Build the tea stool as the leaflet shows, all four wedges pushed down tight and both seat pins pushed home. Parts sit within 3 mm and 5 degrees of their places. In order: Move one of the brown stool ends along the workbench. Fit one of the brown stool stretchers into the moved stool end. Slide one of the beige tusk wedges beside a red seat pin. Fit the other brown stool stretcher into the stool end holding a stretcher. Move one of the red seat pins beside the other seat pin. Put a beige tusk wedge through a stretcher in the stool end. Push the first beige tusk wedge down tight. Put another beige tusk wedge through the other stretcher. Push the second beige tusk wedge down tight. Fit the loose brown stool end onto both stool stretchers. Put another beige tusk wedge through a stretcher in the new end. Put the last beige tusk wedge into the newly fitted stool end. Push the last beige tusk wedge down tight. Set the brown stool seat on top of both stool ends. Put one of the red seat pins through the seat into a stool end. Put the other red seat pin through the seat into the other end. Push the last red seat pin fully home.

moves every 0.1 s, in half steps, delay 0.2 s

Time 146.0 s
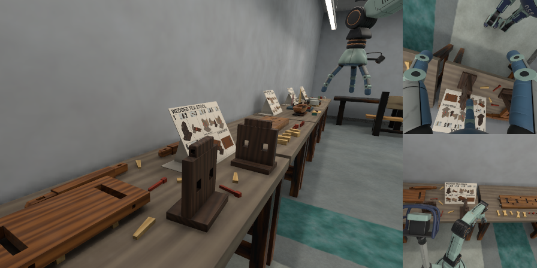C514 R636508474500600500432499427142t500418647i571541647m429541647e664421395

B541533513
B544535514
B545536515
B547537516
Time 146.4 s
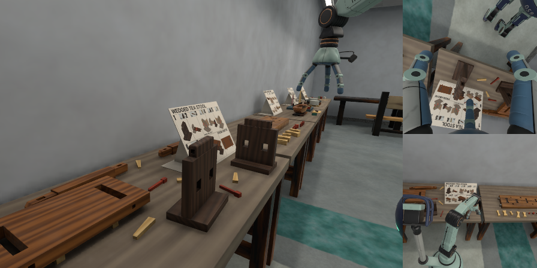C514 R609508473500600500435499424142t500418647i571541647m429541647e640421396

B547538516
B547538516
B546537516
B545536515
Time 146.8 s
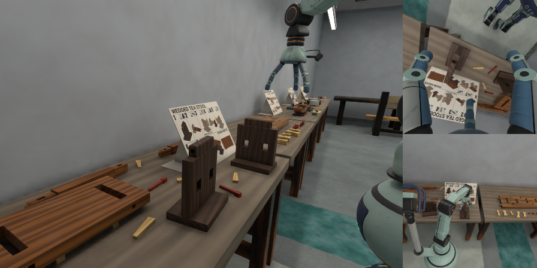C514 R577508472500600499439500421142t500418647i571541647m429541647e613421396

B544535515
B542533514
B539531513
B534527512
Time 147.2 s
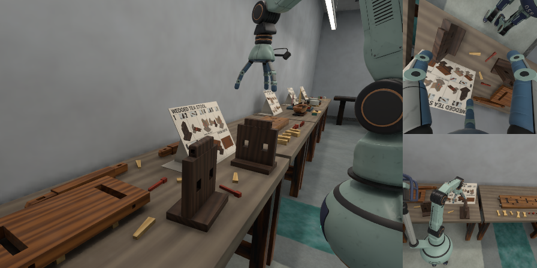C514 R548508469500600499443500418142t500418647i571541647m429541647e587421395

B531524510
B527521509
B522517507
B516513506
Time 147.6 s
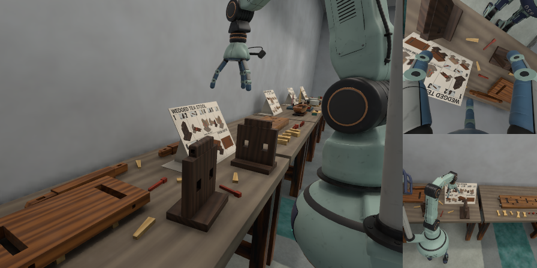C514 R527508466500600499445500416142t500418647i571541647m429541647e569421393

B511509504
B506505502
hold
hold
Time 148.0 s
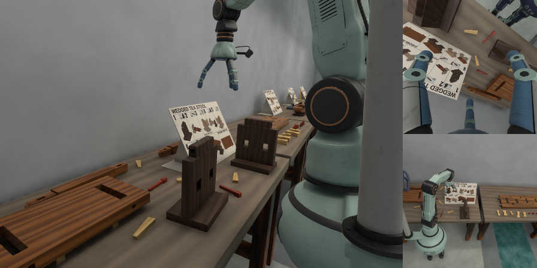C514 R519508464500600499447500416142t500418647i571541647m429541647e562421392

hold
R512512518
R525526539t500505500i495497500m505497500
R541540557t500509501i495497501m505497501
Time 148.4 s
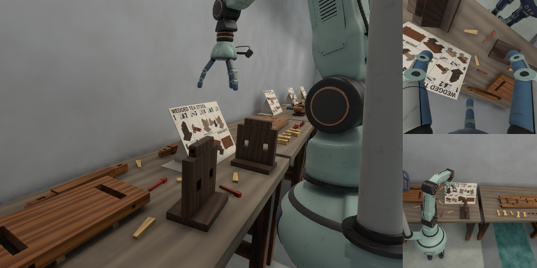C514 R520509466500600499447499415142t500418647i571541647m429541647e561422393

R555546562t500512504i485491505m515491505
R566546562t500507499i494497499m506496499
R570546557t500507499i493496499m507496499
R570548553502502499500i497499497m503499497
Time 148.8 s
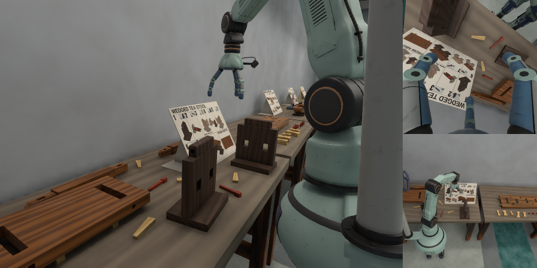C514 R530517477500600499447499415127t500428649i562536649m438536649e560424400

R571548547t500506499i494496498m506497498
R575550546t500506499i492495499m508495499
R576550548t500508500i490494500m510494500
R571544540t500508500i489494500m511494500
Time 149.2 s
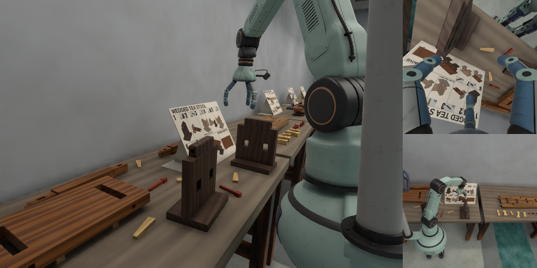C514 R548529490500600499446499416108t500437647i553531646m447531646e562428414

R565536530502502499500t500507500i489494500m511494500
R547526517t500507500i496498500m504498500
R527514509t500507500i496498500m504497500
R512506504t500508500i497498500m503498500
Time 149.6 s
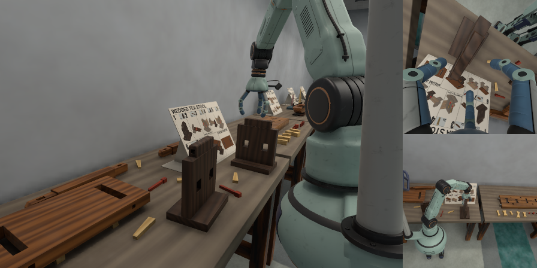C514 R562537497499600499445499416085t500445647i542524647m458524647e566432422

Rt500504500i499499500m501499500
Rt500507499i486492498m514492498
Rt500503500i499499500m501499500
R500502500t500509499i490494498m511494498
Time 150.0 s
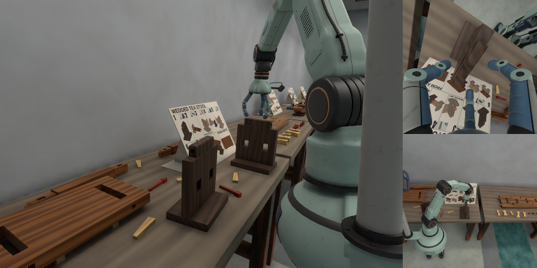C514 R563538497500600500445500416075t500453647i539522646m461522646e566432422

R500518500t500500501i505503501m495503501
R499536498t500499500
R501546497
R501548497
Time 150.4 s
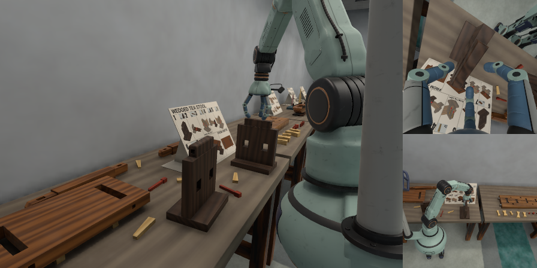C514 R563542497500600499445500416068t500457647i536521646m464520646e566433424

R499544498
R497538499
R499534498
R501530497
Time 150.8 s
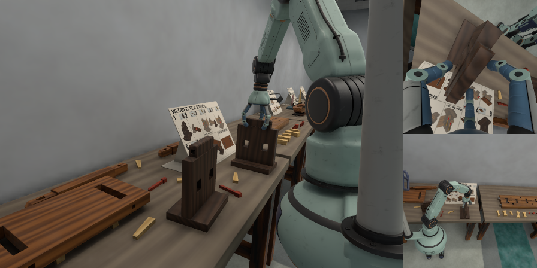C514 R563552497500600499445499416073t500455646i539522647m462522647e565436428

R502526499
R502522499
R500512500
R500504500
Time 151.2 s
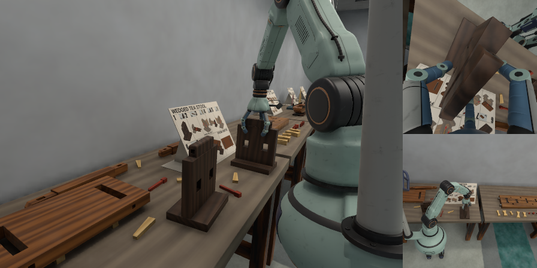C514 R564558497500600499445500416073t500455646i539522647m462522647e565438431

hold
Rt500512500i489494500m511494500
hold
Rt500512500i489494500m511494500
Rt500512500i489494500m511494500
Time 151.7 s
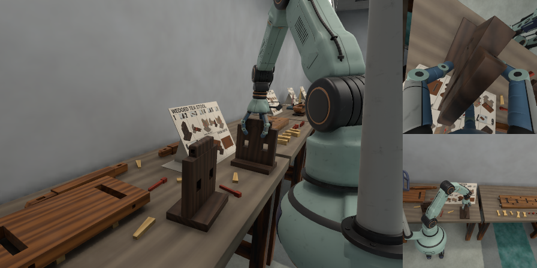C514 R564558497500600500445500416057t500464647i532518647m468518647e565439431

Rt500512500i489494500m511494500
Rt500501500m508495500
Rt500507497i493496496m507496496
Rt500518491i482488488m518488488
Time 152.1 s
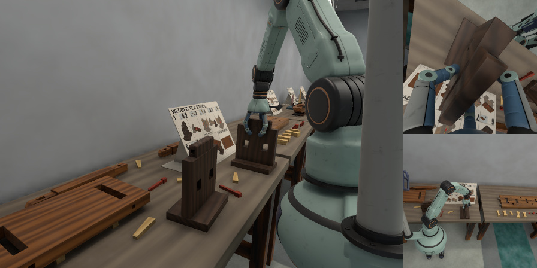C514 R564558497500600500445500416037t500470648i521513647m479513647e565439431

Rt500530484i473483479m527483479
Rt500531483i477483482m523483482
Rt500534482i485482488m516482488
Rt500532484i491481491m510481491
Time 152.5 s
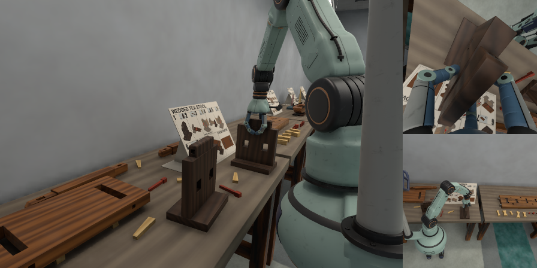C514 R564559497500600500445500416020t500471646i506511639m494511639e565439431

Rm509481491
Ri492480491m509480490
R499492498
R499482498t500533483i493479491m507479490
R502466499
R504448500i494479490m506478490
